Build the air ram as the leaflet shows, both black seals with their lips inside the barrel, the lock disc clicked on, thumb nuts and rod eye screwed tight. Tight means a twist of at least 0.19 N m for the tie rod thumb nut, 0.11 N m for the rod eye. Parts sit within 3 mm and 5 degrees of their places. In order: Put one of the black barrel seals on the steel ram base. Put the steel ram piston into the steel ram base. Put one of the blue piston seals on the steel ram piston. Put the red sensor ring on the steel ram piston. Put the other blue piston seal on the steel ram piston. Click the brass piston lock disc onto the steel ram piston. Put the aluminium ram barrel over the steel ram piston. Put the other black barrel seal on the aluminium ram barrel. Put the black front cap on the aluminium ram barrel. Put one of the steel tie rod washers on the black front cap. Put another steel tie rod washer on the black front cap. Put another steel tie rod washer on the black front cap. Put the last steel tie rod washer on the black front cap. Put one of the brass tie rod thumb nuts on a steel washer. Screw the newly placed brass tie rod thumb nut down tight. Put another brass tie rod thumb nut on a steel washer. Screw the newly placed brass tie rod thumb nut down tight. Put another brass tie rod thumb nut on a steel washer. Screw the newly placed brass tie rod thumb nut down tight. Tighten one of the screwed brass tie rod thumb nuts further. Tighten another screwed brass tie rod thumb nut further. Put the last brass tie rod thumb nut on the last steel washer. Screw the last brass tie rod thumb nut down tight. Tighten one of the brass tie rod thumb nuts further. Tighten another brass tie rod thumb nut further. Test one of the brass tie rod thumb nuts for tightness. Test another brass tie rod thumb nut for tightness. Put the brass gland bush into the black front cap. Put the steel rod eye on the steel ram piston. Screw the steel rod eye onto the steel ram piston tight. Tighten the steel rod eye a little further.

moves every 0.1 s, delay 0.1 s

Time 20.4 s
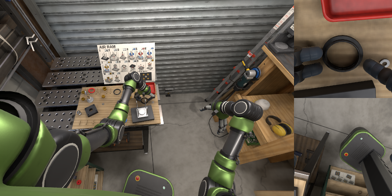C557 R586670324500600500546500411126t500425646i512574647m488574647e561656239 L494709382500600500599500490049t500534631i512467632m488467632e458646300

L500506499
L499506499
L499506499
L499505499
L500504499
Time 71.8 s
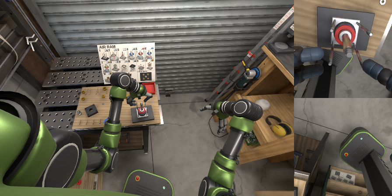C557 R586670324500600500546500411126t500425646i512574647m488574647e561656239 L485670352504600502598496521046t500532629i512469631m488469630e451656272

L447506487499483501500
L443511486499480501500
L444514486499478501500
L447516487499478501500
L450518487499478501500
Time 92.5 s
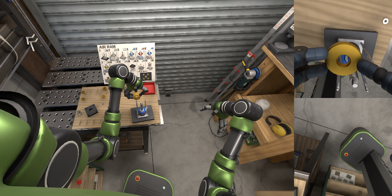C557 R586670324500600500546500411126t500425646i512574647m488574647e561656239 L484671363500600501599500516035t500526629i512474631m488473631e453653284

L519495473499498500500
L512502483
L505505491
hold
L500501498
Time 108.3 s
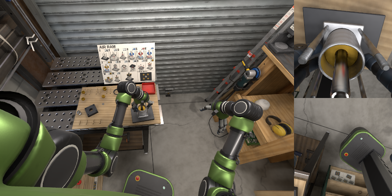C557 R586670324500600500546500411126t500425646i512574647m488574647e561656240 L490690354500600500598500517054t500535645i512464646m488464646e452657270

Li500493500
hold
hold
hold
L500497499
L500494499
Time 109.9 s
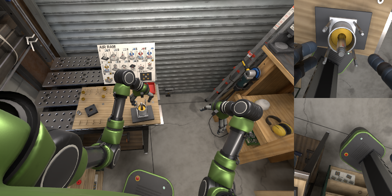C557 R586670324500600500546500411126t500425646i512574647m488574647e561656240 L491670354500600500598500517069t500544645i512457646m488457646e454655277

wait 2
Lt500506502i500495502m500495502
Lt500516503i500486503m500484503
Lt500523502i500476501m500477502
Lt500522499i500476498m500480499
Lt500516497m500485497
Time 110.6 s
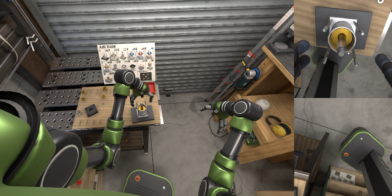C557 R586670324500600500546500411126t500425646i512574647m488574647e561656240 L491670354500600500598500517100t500559648i512442649m488441649e454655277

Li500492498
Lt500504499m500495499
hold
L498499500t500494500i500505500m500506500
L493497505500499500500t500488500i500512500m500512500
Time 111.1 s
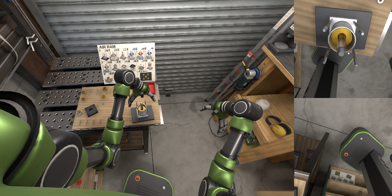C557 R586670324500600500546500411126t500425646i512574647m488574647e561656240 L491670354500600500598500517126t500575645i512426646m488426647e454655277

L486496513500496500500t500488500i500512500m500511500
L474498524500493500500t500489500i500511500m500511500
L462504535500489500500t500489500i500511500m500511500
L452511544500484500500t500489500i500511500m500511500
L446516550501480500500t500489500i500511500m500511500
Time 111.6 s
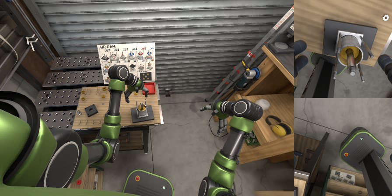C557 R586670324500600500546500411126t500425646i512574647m488574647e561656240 L481670363501600499596500527094t500556646i512445647m488445647e452654282

L445520551501478501500t500489497i500511497m500511497
L446523550501478501500t500489493i500511493m500511493
L448527549501477501500t500487487i500513487m500512487
L449530548501477501500t500495498i500502500m500502500
L451535546501478501500t500493498i500504499m500504499
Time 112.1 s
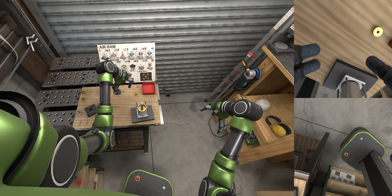C557 R586670324500600500546500411126t500425646i512574647m488574647e561656239 L459680385501600499583500556056t500537637i512465638m488464638e447651292

L454539542501480501500t500498497i500501498m500501498
L463540534501484500500t500495497i500505496m500505496
L472538525501488500500t500492497i500506497m500506497
L484531514502492501500t500502500i500498500m500498500
L492523506502494501500t500499499i500501500m500501500
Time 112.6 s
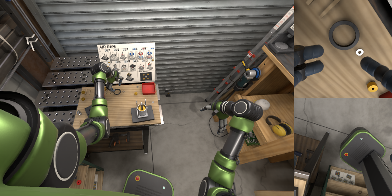C557 R586670323500600500546500411126t500425646i512574647m488574647e562656239 L442696401501600499566500575044t500530635i512469636m488468636e442645302

L499513501t500504496i500499495m500499495
Lt500500499i500500499m500501499
Lt500495497i500504498m500504498
Lt500500499i500500499m500500499
L500499499t500497498i500503498m500502498
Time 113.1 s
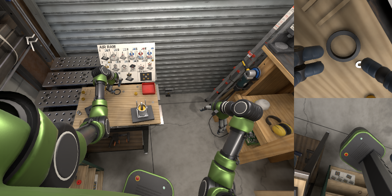C557 R586670324500600500546500411126t500425646i512574647m488574647e561656239 L441701402500600500563500577043t500530632i512469634m488469634e442645303

Lt500505499i500497498m500497498
L500504499t500504500
L500513499
L500520499499500500500i500499500m500499500
L500521500
L500517500
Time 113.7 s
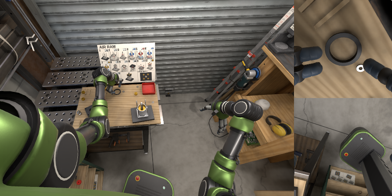C557 R586670324500600500546500411126t500425646i512574647m488574647e561656239 L441705403500600500563500577050t500534631i512467632m488467632e442645303

L500513499
L501508498
hold
hold
hold
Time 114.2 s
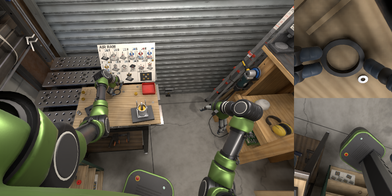C557 R586670323500600500546500411126t500425646i512574647m488574647e561656239 L441711403500600499563500577050t500534631i512467632m488467632e442644304

Lt500495499i500505499m500505499
L500500499
Lt500496499
Lt500495499i500498500m500498500
Lt500496498i500503498m500503498
Lt500491496i500507497m500507497
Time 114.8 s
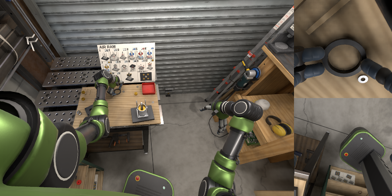C557 R586670324500600500546500411126t500425646i512574647m488574647e561656239 L441711403500600500563500577043t500530630i512470631m488470631e441644304

Lt500488494i500512496m500512496
Lt500486494i500513496m500513496
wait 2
L500495499
L500489498
L503476496500502500500
L507464492501505500500
L517454483501510500500
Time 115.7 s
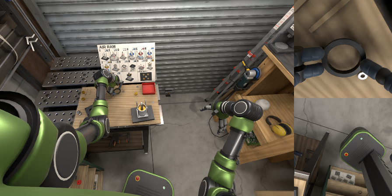C557 R586670323500600500546500411126t500425646i512574647m488574647e561656239 L441708402500600499564500577043t500530629i512469631m488469631e442645303

L527449473500514500500
L537450463500517500500
L543453457499519500500
L547458453499521500500
L549462451499522500500
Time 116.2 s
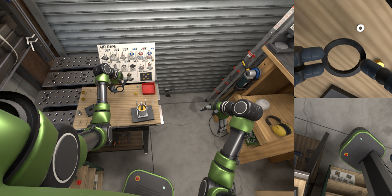C557 R586670324500600500546500411126t500425646i512574647m488574647e561656239 L452688391500600501578499563043t500530629i512469631m488469631e445649295

L550467450499522500500
L551470449499522500500
L552474449499521500500
L551477449499519499500
L546483454499515499500
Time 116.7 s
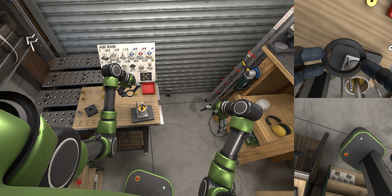C557 R586670324500600500546500411126t500425646i512574647m488574647e561656239 L474673370499600501594500535043t500530629i512469631m488469631e451653285

L539489460499512499500
L529495471499508500500
L519501480499506500500
L510502490
L504501495500501499500
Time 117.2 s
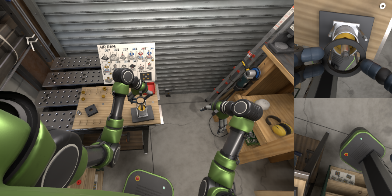C557 R586670324500600500546500411126t500425646i512574647m488574647e561656240 L489669355499600501598501519043t500530629i512469631m488469631e454655278

L501500498500500499500
hold
hold
L498510498500500499500
L498520498500500498500
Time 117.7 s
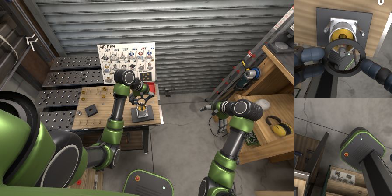C557 R586670324500600500546500411126t500425646i512574647m488574647e561656240 L490670354500600500598500518043t500530629i512469631m488469631e454655277

L498531498
L499534499
L499531499
L499523499
L499516499
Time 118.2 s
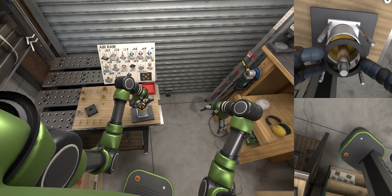C557 R586670324500600500546500411126t500425646i512574647m488574647e561656240 L490681354502600500598498518043t500530629i512469631m488469631e452656272

L499512499
hold
L500503499
L500500499
hold
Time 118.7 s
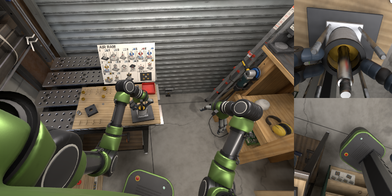C557 R586670324500600500546500411126t500425646i512574647m488574647e561656240 L490686354502600500598498518043t500530629i512469631m488469631e452657270

hold
Lt500493497i500507498m500506498
Lt500501500i500501500m500501500
Lt500502500i500498500m500498500
Lt500503500i500497502m500497502
Lt500505504i500495504m500495504
Li500497503m500497503
Li500499501m500499501
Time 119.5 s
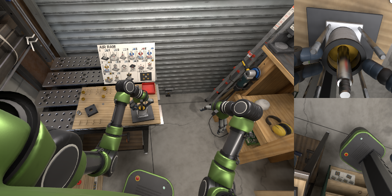C557 R586670324500600500546500411126t500425646i512574647m488574647e561656240 L490686354502600500598498518050t500533630i512466633m488466633e452657270

hold
L500498499
L500495499
L500489499
L499482499
L499475499
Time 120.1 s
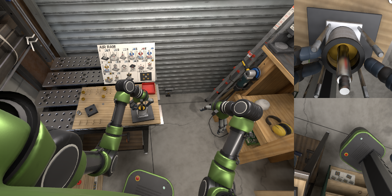C557 R586670324500600500546500411126t500425646i512574647m488574647e561656240 L490685354502600500598498518053t500536633i512465634m488465634e452657271

L499469499
L500469499
L500474499
L500483499
hold
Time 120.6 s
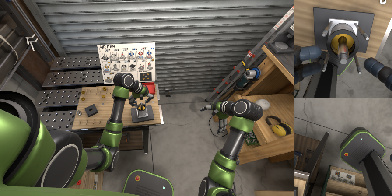C557 R586670324500600500546500411126t500425646i512574647m488574647e561656240 L490673354502600501598498518053t500536633i512465634m488465634e453656275

hold
hold
hold
Lt500502501i500499501m500499501
Lt500511508i500490508m500490508
Lt500525513i500476513m500476513
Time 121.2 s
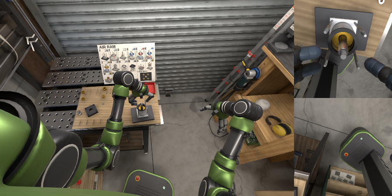C557 R586670324500600500546500411126t500425646i512574647m488574647e561656240 L490671354502600500598498518060t500539636i512462637m488462637e453656276

Lt500533510i500467510m500467510
Lt500527504i500473504m500473504
hold
Lt500505499
hold
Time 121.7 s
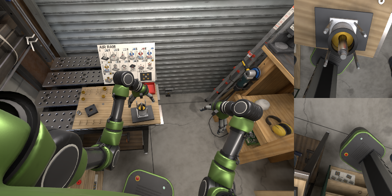C557 R586670324500600500546500411126t500425646i512574647m488574647e561656240 L490671354502600500598498518126t500575646i512426647m488426647e453656276

hold
L492494499500499500500t500492500i500508500m500508500
L482490500t500488500i500512500m500512500
L465489502500497500500t500489500i500511500m500511500
L448494503500495500500t500489499i500510499m500510499
L433501504500493501500t500497500i500499500m500499500
L423506505500492501500t500494501i500504501m500504501
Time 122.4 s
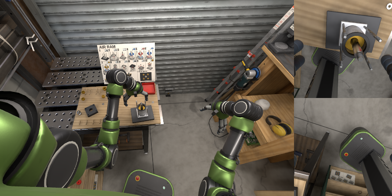C557 R586670324500600500546500411126t500425646i512574647m488574647e561656240 L480669355502600500598498521103t500561646i512440647m488440647e451656276

L419511505500490501500t500497500i500503500m500503500
L418515505499490501500t500496499i500503499m500503499
L419518505500489501500i500502499m500502499
L419520505500489501500i500499500m500499500
L420523505500489501500t500491501i500507501m500507501
